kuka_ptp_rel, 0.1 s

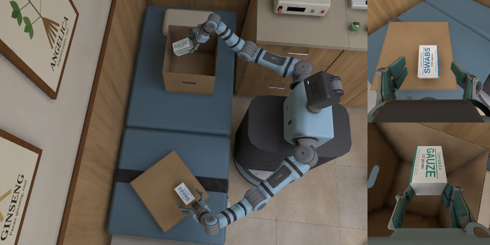R joints 76 24 51 18 -101 149, 609 -397 824, 48 3 -88, 26 -96 11, 59. L joints 60 43 43 65 -96 -69, 543 427 738, 47 -51 -72, -73 -68 0, 100. Torso joints 70. Camera 523 546 2211, 5 -33 -94, -99 -10 -2

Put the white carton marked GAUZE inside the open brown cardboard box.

R: PTP_REL {A1 -1.37, A2 0.06, A3 -2.36, A4 0.29, A5 1.68, A6 -0.55}
R: GRIP(56.9)
L: PTP_REL {A1 0.06, A2 -0.04, A3 -0.08, A4 -0.08, A5 0.01, A6 -0.03}
